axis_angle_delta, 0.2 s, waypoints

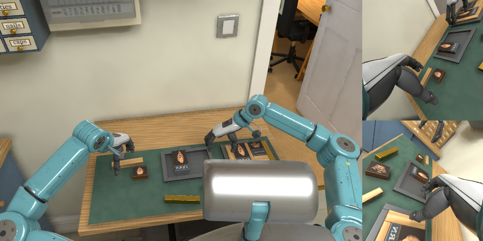R 581 -73 965, -1 0 -100, 29 96 0, 68, tips 15 5 125, 22 88 126, 4 88 125. L 520 280 1032, 0 0 -100, -90 43 0, 89, tips 15 5 125, 21 -99 126, 4 -99 125. Camera -155 171 1729, 77 -10 -63, -15 -99 -3

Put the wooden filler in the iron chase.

right position: -0.1 -0.1 0.0; rotation: 0.00 -0.03 -1.00 0.5; gripper: 6.6; thumb: 0.0 0.2 0.0; index: 0.0 -0.1 0.0; middle: 0.0 -0.2 0.0
left position: 0.0 0.0 0.0; gripper: 9.0; thumb: 0.0 0.0 0.0; index: 0.0 0.0 0.0; middle: 0.0 0.0 0.0
